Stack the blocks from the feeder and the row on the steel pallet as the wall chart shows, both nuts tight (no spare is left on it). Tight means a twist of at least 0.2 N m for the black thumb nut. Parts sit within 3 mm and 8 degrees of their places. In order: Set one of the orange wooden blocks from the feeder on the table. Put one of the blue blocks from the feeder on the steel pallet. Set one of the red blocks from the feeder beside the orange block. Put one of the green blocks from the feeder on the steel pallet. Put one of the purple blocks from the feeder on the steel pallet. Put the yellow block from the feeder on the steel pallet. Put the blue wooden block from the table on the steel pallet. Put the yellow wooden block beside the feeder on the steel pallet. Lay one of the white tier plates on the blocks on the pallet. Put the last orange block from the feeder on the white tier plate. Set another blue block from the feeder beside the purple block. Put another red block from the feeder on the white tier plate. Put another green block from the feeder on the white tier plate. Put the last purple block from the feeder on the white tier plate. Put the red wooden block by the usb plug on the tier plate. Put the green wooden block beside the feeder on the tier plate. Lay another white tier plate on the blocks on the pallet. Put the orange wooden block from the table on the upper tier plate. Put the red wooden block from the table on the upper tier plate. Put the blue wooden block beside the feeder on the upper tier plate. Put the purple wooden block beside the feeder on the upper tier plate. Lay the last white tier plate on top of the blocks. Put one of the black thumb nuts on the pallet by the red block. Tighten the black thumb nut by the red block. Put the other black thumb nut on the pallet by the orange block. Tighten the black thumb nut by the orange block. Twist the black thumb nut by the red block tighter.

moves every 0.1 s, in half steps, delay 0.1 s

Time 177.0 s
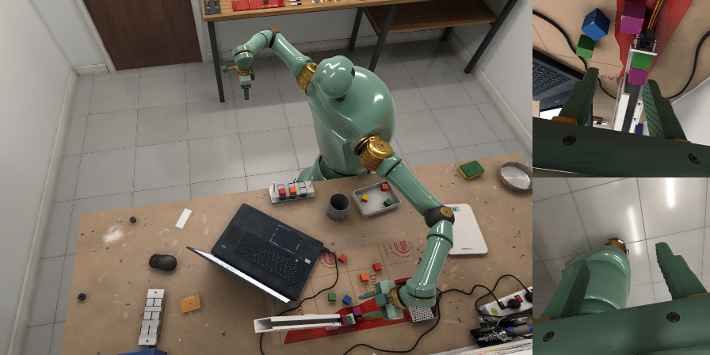C558 R475786547500600500484500599068e507753608 L579797301440580494511501401046e647759368

L470544480498492504500
L468538493
L477524497
L487508500
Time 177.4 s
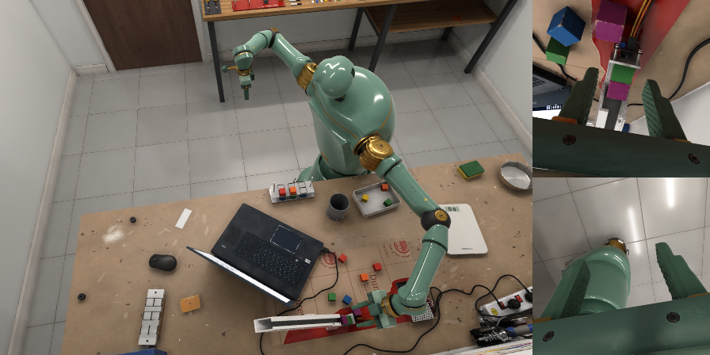C558 R475786547500600500484500599068e507753608 L574805297439579490516500401046e643759366

hold
hold
L502500501
L495508497
L484522492
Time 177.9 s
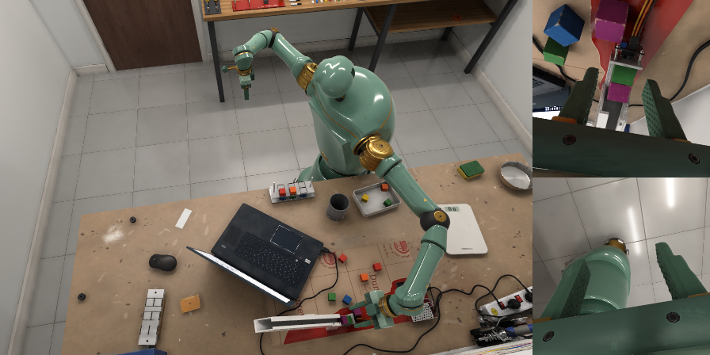C558 R475786547500600500484500599068e507753608 L573806297439579490516500401046e642759365

L478530491
L480526495498502499500
L487514500
L496506500
